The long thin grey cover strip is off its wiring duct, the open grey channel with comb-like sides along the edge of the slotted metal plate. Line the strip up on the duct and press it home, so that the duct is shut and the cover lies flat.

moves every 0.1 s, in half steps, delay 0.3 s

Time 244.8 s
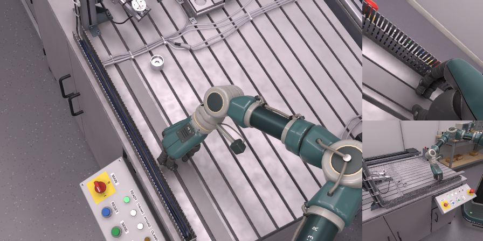C563 R518835393499600500411499454000t517548617i522556621m505557621r491540561l479540555e593758356

R501498498t498476508
R501494498t498475508i501507502m501511504
Rt498477505i500503500r500500502l500500502
Rt499483503r500500502
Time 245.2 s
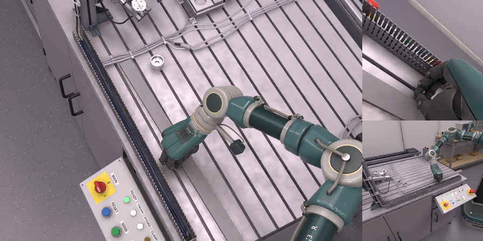C563 R517835393499600500412499453004t517544620i524563625m506562625r491540562l479540556e593758356

Rt499491501l500500502
R500498497t500500499r499500502
Rt500505499
Rt500506499l500500501
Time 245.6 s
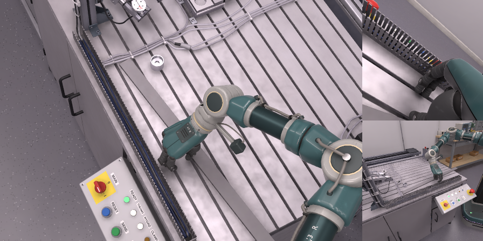C563 R518836393500600500412500453031t515520626i524566625m507566626r491540564l479540558e593758356

R500496497t500505500r500500501
R500492497
R501486498l501499501
R501484498
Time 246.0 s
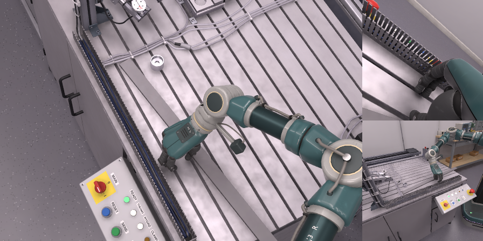C563 R518835393500600500412500453026t515526624i524566625m507566626r490540566l478540559e593758355

R501484498t500496500i500504500m500504500
R503484500t500490500i500510500m500510500
R506486502500498500500
R511490505500496500500
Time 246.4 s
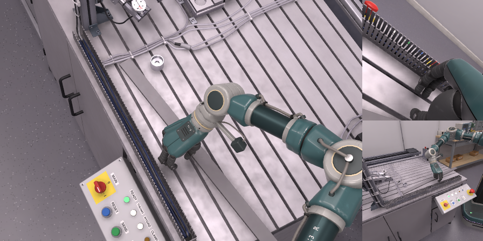C563 R518833393500600500412500453025t515527625i524567625m507567626r490540566l479539560e594757355

R516494509500492500500
R523498512499490502500
R527500514499490502500
R528500515499490502500
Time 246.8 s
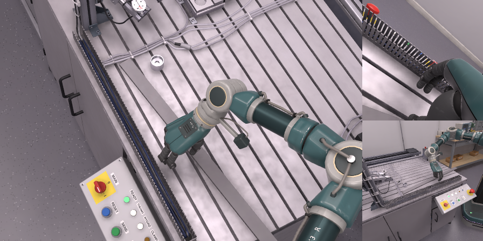C563 R520831395500600500413500451044t515518625i524576625m507576626r490540566l479539560e594757355

R524498515500490500500
R522500513500492500500
R517504510500494500500
R513506507500494500500
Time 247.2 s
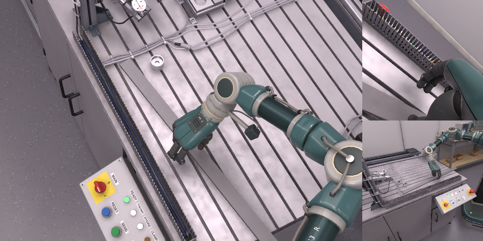C563 R525831398498600499417498445044t515517625i524576625m507576626r490540566l479539560e594758355

R509506504
R506508502500498500500
R503510500
R500514497
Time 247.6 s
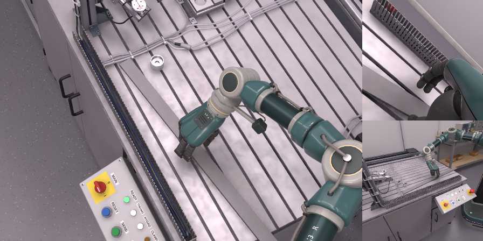C563 R528832400498600499419498441044t515517625i524576625m507576626r490540566l479539560e593758356

R500514497
R500512497
R500510497
R500508497
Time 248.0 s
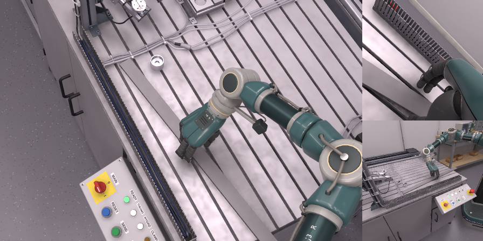C563 R529834400498600499419498441044t515517625i524576625m507576626r490540566l479539560e592759356

R501506498
hold
hold
hold
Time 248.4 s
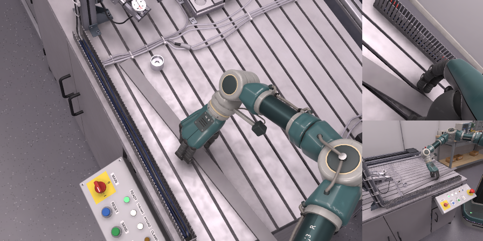C563 R529836400498600499419498441044t515518625i524576625m507576626r490540566l479539560e592759357

R501506496t500499500
R501506496501498498500t500503500i500497500m500496500
Rt500505500i500495500m500494500
hold
Rt500505500i500495500m500494500
Rt500505500i500495500m500494500
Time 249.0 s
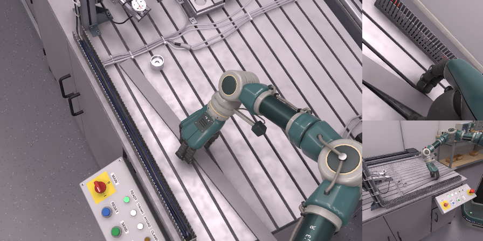C563 R529836400499600500420500441041t515518624i524574625m507574626r490540566l479539560e592759356

Rt501505500i500495500m500494499
Rt501506500i500495500m500497500
Rt501507499i500495500m500499499
Ri500500499
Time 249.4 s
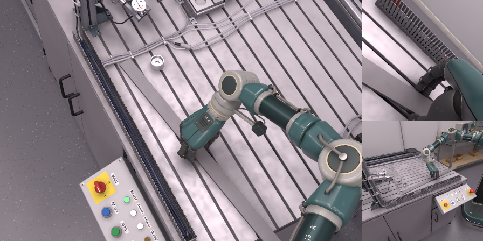C563 R529836400500600500419500441034t514519625i524568625m507568626r490540566l479539560e592759356

Ri500498500m499496499r500500499l500500499
Rt501510499i499496499m499495499r500500497l500500498
Ri499495499l501500497
Rr500500497
Rt501510498r500500497l501500497
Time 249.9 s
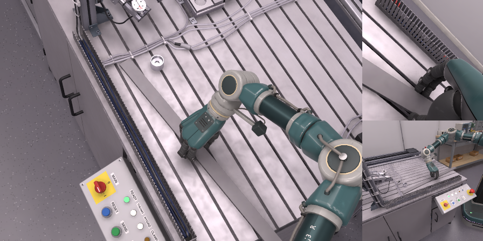C563 R529836400500600500419500441031t515521625i524566626m506567626r490540565l479539559e592759356

Rr500500497
hold
Rr500500497l500501498
hold
R498504496
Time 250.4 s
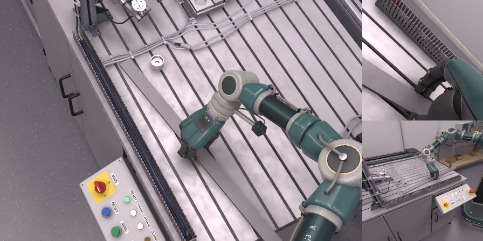C563 R529836400500600500420500441030t515521624i523566625m506566625r490540561l479539555e592759356

Rr500501499l500501499
R498502496
hold
R499498494r500501499l500501499
R499496494
R500492497
R501490498
R501490498
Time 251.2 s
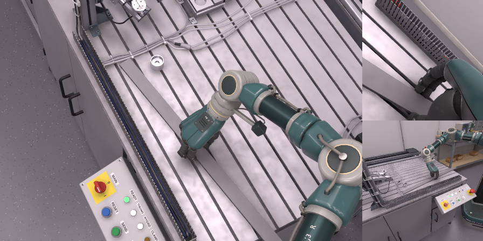C563 R529836400499600500420500440030t515521624i523566625m506566625r490541558l478541553e592759356

R500490497
R500492497m500497499r499501499
R500492497t500505499i500497500
hold
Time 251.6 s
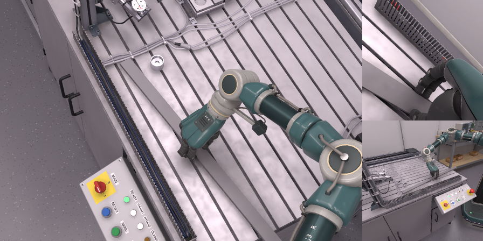C563 R529834400499600500420499440023t515526624i523564625m506564625r490541558l478542552e592759356

Rt500506499
Ri500497499m500497499
Rt501507499
hold
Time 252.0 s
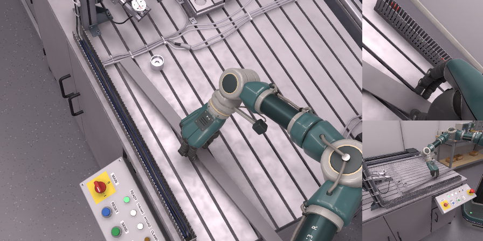C563 R529833400499600500420499441023t515526624i523563625m506564625r490542557l478542552e593758356

R500502497
R500506497
R498508499
R500508500t501505499
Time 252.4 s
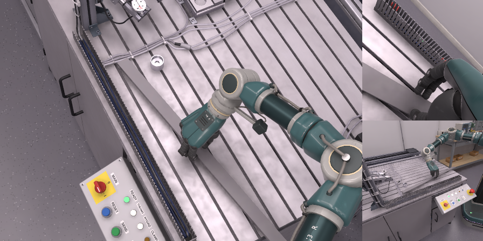C563 R529833400499600500420499441022t515526624i524563625m506564625r490542557l478542552e593758356

Rt500502500i500499500m500499500
Rt500499500i500501500m500501500
R500504497t500498500
Rt500497500i500502500m500502500
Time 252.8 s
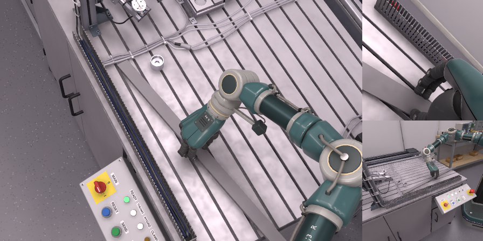C563 R529835400499600500420499441022t515526624i524563625m506564625r490542557l478542552e592759356

Rt500496500i500503500m500503500
Rt500492500i500508500m500507500r500499501l500499501
Rt500487500i500511500m500511500r500500502l500498504
Rt500485501r500499506l500499503
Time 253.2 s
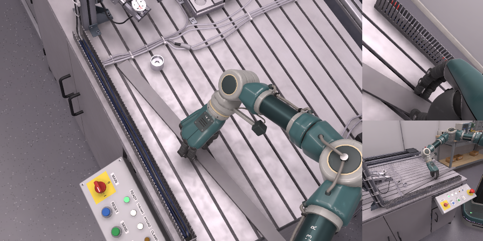C563 R529835400499600500420499441024t515526624i524564625m506565625r490542557l478542552e592759356

Rt500486501i500506500l500500503
Rt501488501r500500504l500500503
Rr500500502l501500502
Rt501492500r500500502l501500502
